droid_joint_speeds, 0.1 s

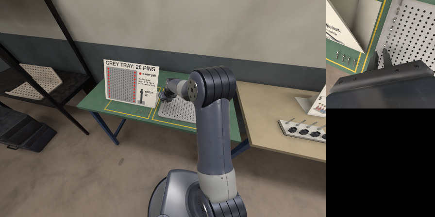R joints -28 45 76 10 37 -14, 574 303 70, 28 27 -92, 59 -80 -5, 16. Torso joints 493. Base. Camera 16 173 665, 62 16 -77, 25 -97 0

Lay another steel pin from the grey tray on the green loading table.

[0.15, 0.07, 0.15, 0.74, -0.53, -1.29, 0.85, 0.000, 0.000, 0.000, 0.00]
